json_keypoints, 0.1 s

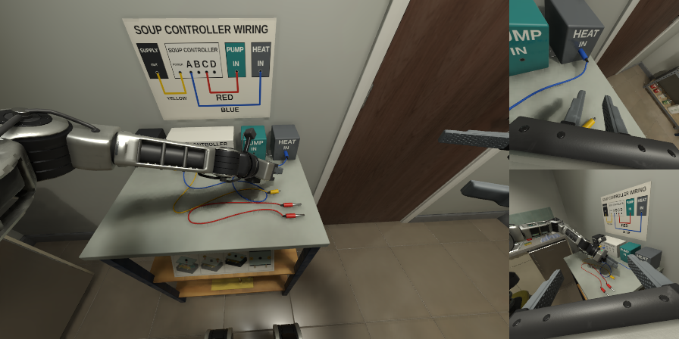R 288 -312 1146, 47 87 -14, 88 -48 3, 110. L 509 -89 923, 47 -65 -59, -67 -70 24, 30. Base. Camera 122 -4 1306, 71 -4 -70, -5 -100 0
{"right": {"points": [231.5, -416.7, 1162.6, 231.3, -281.5, 1144.1, 345.6, -343.3, 1147.7]}, "left": {"points": [452.1, -10.8, 994.6, 491.7, -106.7, 929.2, 525.6, -71.2, 917.3]}, "base": [0.0, 0.0, 0.000]}

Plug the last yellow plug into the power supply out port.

{"left": {"points": [445.2, 9.1, 996.2, 472.5, -88.8, 927.5, 511.9, -58.5, 918.5]}, "base": [0.2, -0.1, 0.000]}
